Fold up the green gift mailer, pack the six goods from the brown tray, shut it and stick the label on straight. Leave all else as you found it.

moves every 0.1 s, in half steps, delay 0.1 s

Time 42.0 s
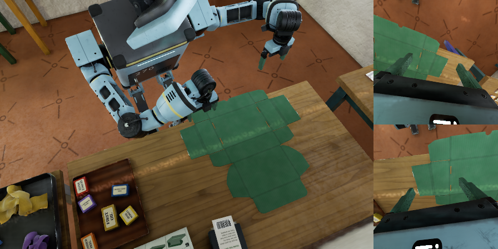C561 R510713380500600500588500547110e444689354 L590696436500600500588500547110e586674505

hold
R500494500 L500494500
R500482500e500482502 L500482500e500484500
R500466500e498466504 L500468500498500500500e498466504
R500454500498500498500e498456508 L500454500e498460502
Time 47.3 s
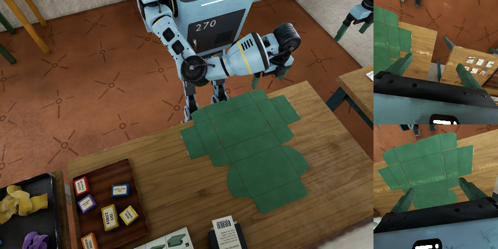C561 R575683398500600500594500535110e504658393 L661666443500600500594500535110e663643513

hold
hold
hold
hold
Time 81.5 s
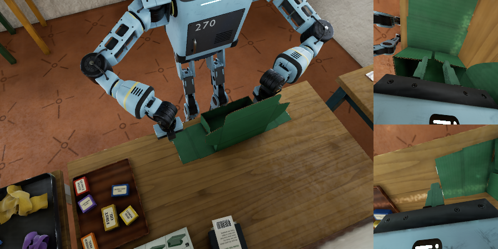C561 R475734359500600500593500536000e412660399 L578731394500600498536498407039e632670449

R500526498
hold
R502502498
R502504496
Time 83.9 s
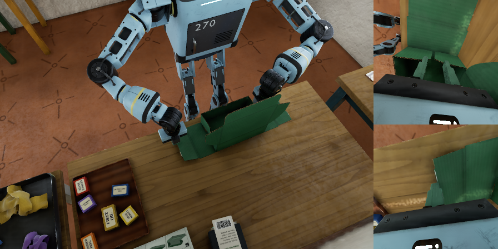C561 R479739359499600499592502539000e416663397 L578731394500600498536498407039e632670449

R547484519
R551494521
R553504520
R545504517502500498514e522504487
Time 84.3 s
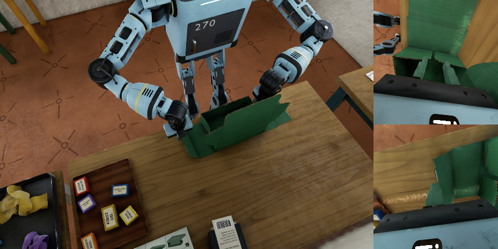C561 R486733362499600499592501539000e419663395 L578731394500600498536498407039e632670449

R536482513500500498510
R532462513500500498535
R536454513504500492500
R540458515508500486540
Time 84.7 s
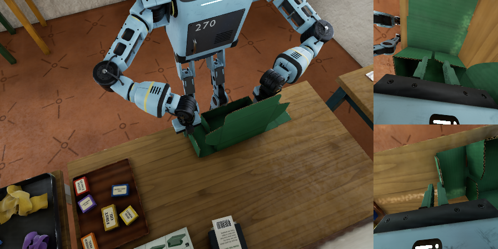C561 R494729365500600499592500539014e423663392 L578731394500600498536498407039e632670449

R547470517508500484532
R553486518507500482540
R553504518507500482528
R546516515508500484529
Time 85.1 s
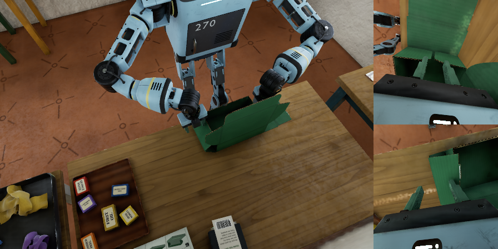C561 R504722370512599504591487538071e425662391 L578731394500600498536498407039e632670449

R540522513
R538526513502500498475
R544532515
R549534517500500500469e540518491
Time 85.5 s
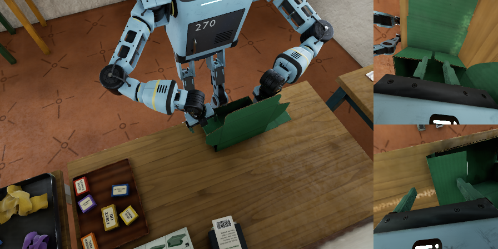C561 R514726373519598508590479538098e429667390 L578731394500600498536498407039e632670449

R534530511e530512493
R514524504500500502483
R504528500498500504500
R502532500498500506481
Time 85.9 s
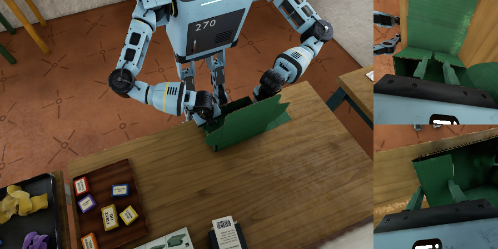C561 R520732376519598508590480538054e435670389 L578731394500600498536498407039e632670449

R500534498496500510500
R498532498496500512490
R496528498496500512490
R496524498496500510482
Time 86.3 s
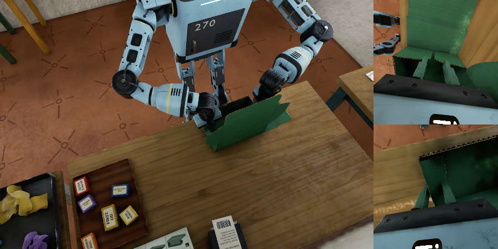C561 R519737375511599504592488538031e439671389 L578731393500600498536498407039e632670449

R496520498496500510500
R496518498498500508490
R494518496498500506491
R492518496500500506494
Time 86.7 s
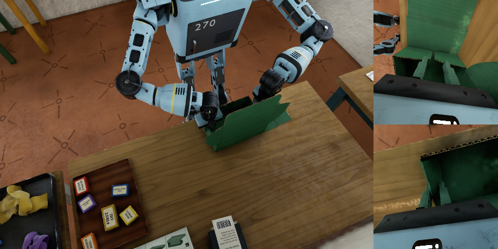C561 R518738375503600500592497539018e442671388 L578731393500600497536498407039e632670449

R490520500514500510500
R488522504528500515500
R486526510535500517500
R486530516537500517500
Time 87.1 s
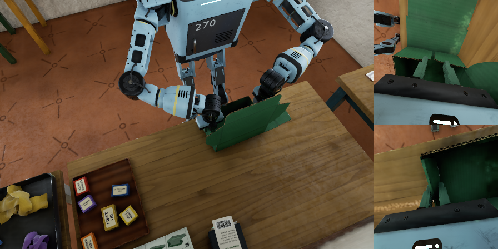C561 R517738375497600509592500539015e445671387 L578731393500600497536498407039e632670449

R485532518539500517500
R487530518537498517495
R488526516526500513500
R490520512516500510500
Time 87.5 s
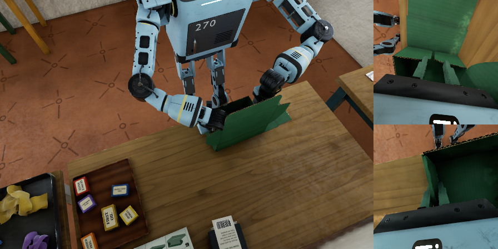C561 R516742377487593534592499539011e453674387 L578731393500600497536498407039e632670449

R492518512 L502532506506500500500
R492516510504498504497
hold
hold
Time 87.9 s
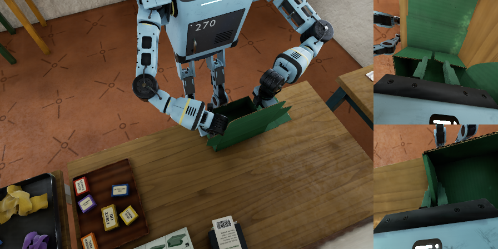C561 R515743378484591539592500539009e456674387 L578731393500600498536498407039e632670449

hold
hold
hold
hold
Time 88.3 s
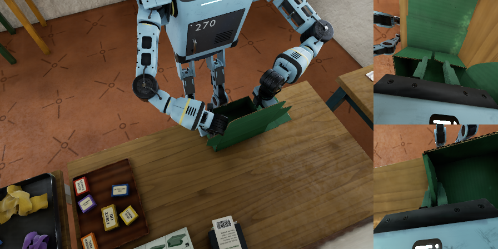C561 R515743378484591539592500539009e456674387 L578731393500600498536498407039e632670449

L502530506
R496516508 L502512506
R496520506 L504490508506496500503
R494526506 L511468518504478502503
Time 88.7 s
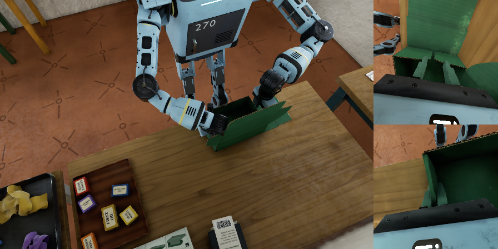C561 R515743378483591539592500539009e456675387 L578731394500600498536498407039e632670449

R494530506502500500500e502506504 L521454523500458502491
R494538506 L537476527502446500500
R494544506 L549504527502440500491
R494548506 L555516528502438500500
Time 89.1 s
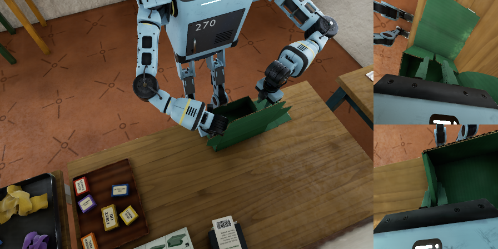C561 R515744378484591539592500539009e456674387 L582723399500600499560499420033e637668453

R494550508 L555516526502440500494
R492548508 L557516524502440500500e535502547
R492544510 L555516524500440502493e533500549
R492536512 L555514524500440500500
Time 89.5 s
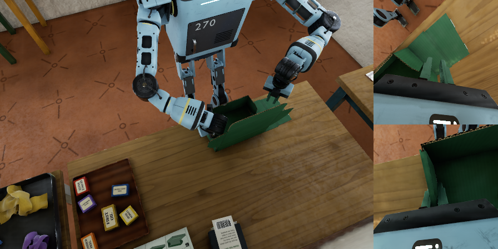C561 R516745377485592535592500539010e456675387 L594726406500600500590500456020e645670463

R492528512 L555516524500440500495
L555526524502440500500
L555538524502440500494
L555560526500438500500
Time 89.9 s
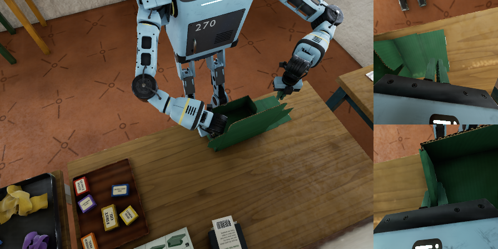C561 R516745377485593535592500539009e455675387 L606730412500600500600500500006e651671475

L551574525500442500500
L532552513500466500500
L512520502500490500500
hold
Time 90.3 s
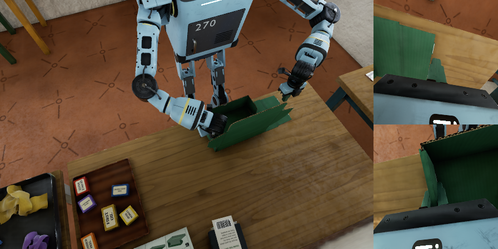C561 R516745377485593535592500539009e455675387 L617742417500600500592500538000e652674484

hold
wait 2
L500504496
L500504494
hold
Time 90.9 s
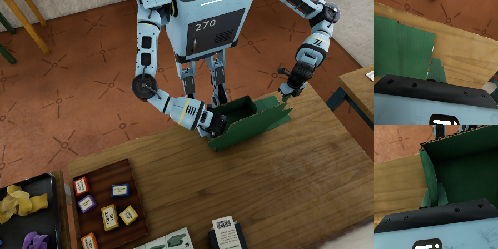C561 R516745377485593535592500539009e455675387 L617743417500600500592500538000e652674484

hold
L500502498
R492524512514500506503
R492510512
R492496512514500506497
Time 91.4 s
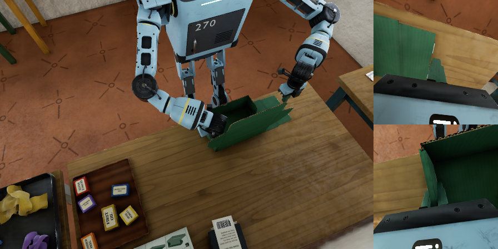C561 R516745377485593535592500539012e455675387 L616743417500600500592500538000e652675484

R492496512
R494500508
R496502504506500504497
R498504504
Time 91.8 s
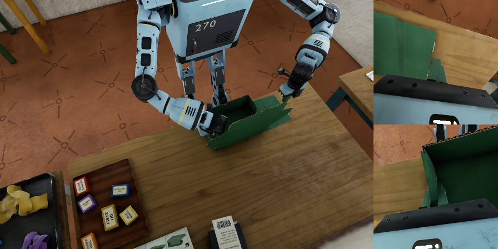C561 R515744378484591538592500539010e455675387 L617743417500600500592500538000e652675484

hold
hold
hold
R496514504
R496524502
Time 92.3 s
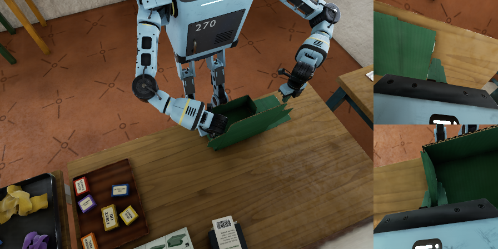C561 R515744378484591538592500539009e455674387 L617743417500600500592500538000e652674484

R496532502
R494538502
R494546502
R494554502
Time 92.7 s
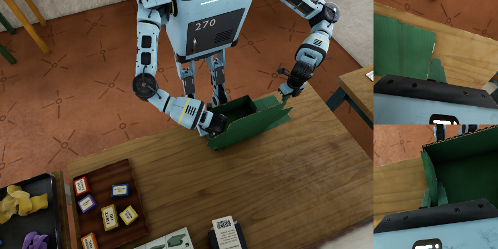C561 R515745378485592537592500539010e456675387 L616743417500600500592500538000e652674484

hold
R502504494502500500508 L502504494
R502504494502500500500
hold
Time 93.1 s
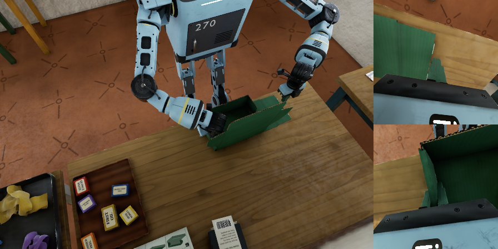C561 R516745377486593534592500539010e454675387 L616744417500600500592500538000e652675484

L500496500
hold
hold
R498508504 L502514498
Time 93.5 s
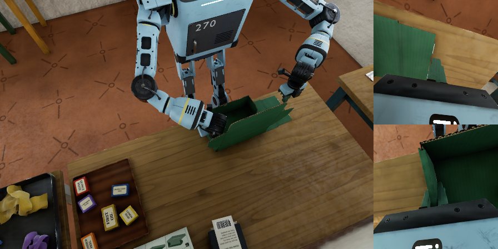C561 R516745376486593533592500538010e455675387 L617743417500600500592500538000e652675484

R498514504 L508530494502500500500
R498514502 L506534494
L502528496
L496518496
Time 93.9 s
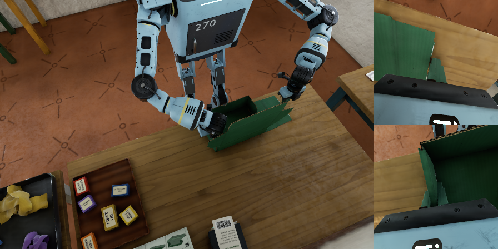C561 R516746376486594533592500538010e455675387 L617748416500600501592500538000e651676483

L492508496
L488508494
R498514504 L482508493
L482506493
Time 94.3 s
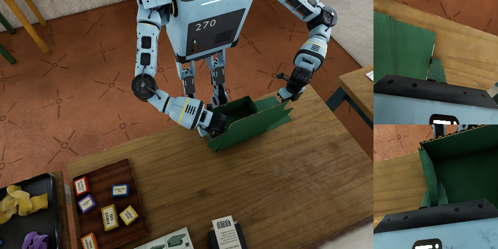C561 R516746376486594533592500538010e455675387 L617749416501600501592499539000e650677482

L484504492
L490500494
L490498494
L490492494
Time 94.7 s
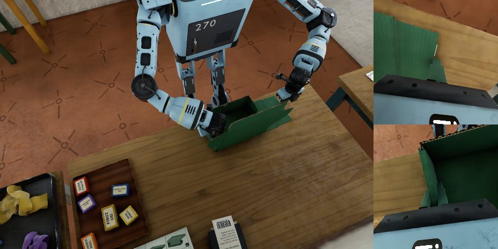C561 R516746376486594533592500538010e454675387 L616749415501600501592499539000e650678481

L490486494
L488478494
L486470492
L480464491
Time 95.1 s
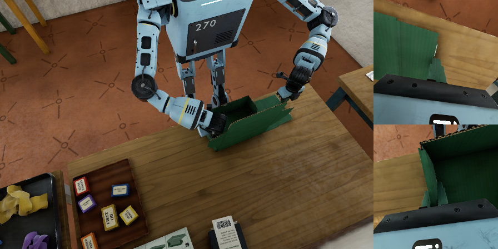C561 R516746376486594532592500539010e454675387 L615745415501600501592498538000e650677481

L476462489
L468466485
L459472481
R498514504 L451480479
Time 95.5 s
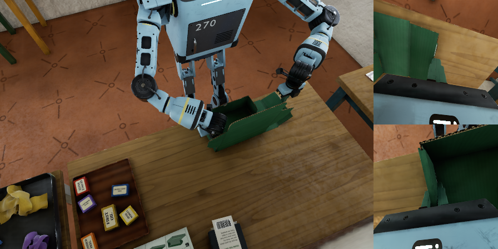C561 R516746376486594532592501538010e454675387 L612737414502600501592498539000e650675479

L447490478e485502470
L447500478
L453506479498500504514
L464486485498500502510
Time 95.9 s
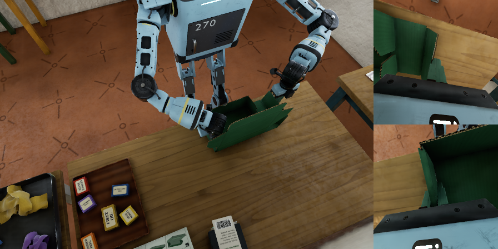C561 R516746376486594532592500538010e454675387 L603734410501600501592499538000e647675473

L470464487500500502535
L466454485498500506500
L459454481494500512540
L455466479492500516535
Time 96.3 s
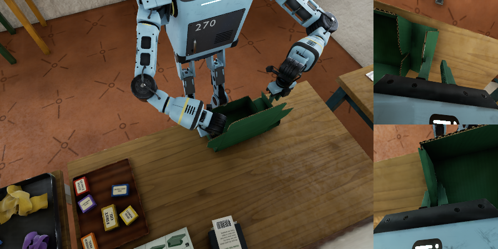C561 R516746376486594532592500538010e454675387 L595727407497600499592503538033e645675468

L449482477493500518540
L449498477493500518531
L453512479494500516531
L459520481496500512500
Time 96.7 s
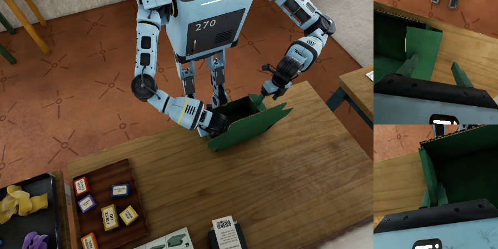C561 R516746376486594532592500538010e454675387 L585723403484599494591517538090e642676465

L463524483498502506477
L461530481
L451536477500500500473
L461532483e471512477
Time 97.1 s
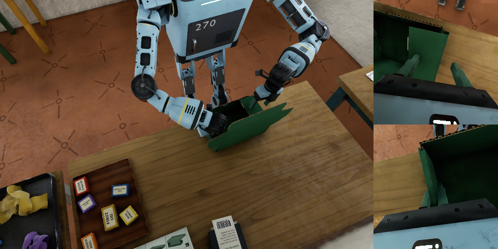C561 R516746376486594532592500538010e454675387 L576729399480598492590521537073e637680462

L482526491500500498485
L496524496502500496500
L500530498504500494482
L502530500506500492500
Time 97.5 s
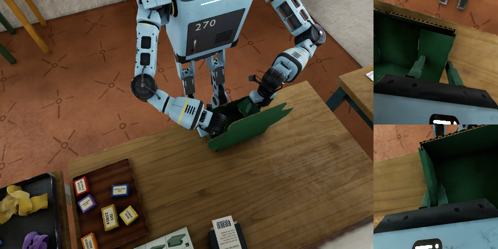C561 R516746376486594532592500538010e454675387 L572734397482598493591519538046e633682458

L502528500504500490490
L502526500504500488490
L502522500506500490482
L504520502506500490500
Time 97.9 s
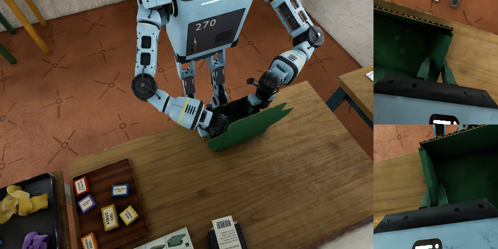C561 R516746376486594532592500538010e455675387 L574738398492600496592509538025e630683456

L502520500504500492490
L504518502504500494500
L506516502504500496500
L504518504512500502500
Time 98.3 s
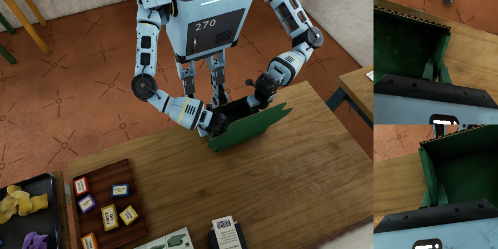C561 R516746376486594532592500538010e455675387 L575739398499600500592501538013e629682454

L502520508524500509494
L498522512534500513500
L495526518538500515503
R500502498500500500500 L502500496488500496500
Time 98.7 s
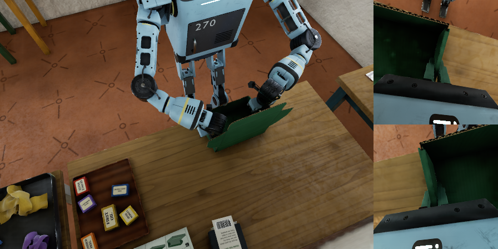C561 R516746376486594532592500538010e455675387 L575739399493598517592500538009e626682452

hold
hold
R498502500
hold
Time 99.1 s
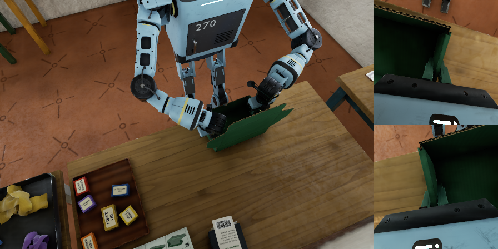C561 R516745376488594532593499538010e454675387 L576739398496600508592500538013e627682453

L500504502506500502497
R496506502 L498510508516500506500
R496508502 L496514512524500509500
R498510502502498504500 L494514514528500511500
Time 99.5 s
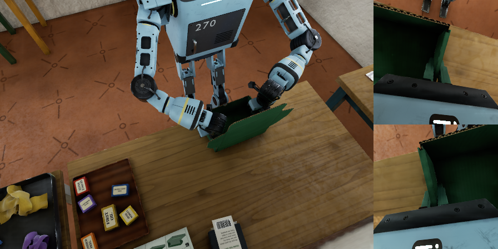C561 R516746376487594532592500538010e454675387 L575740399493599516592500538011e626682452

R498510502 L496514514528500511500
R498512502 L494518516528500511500
L494520516526500509497
L496518512518500505507
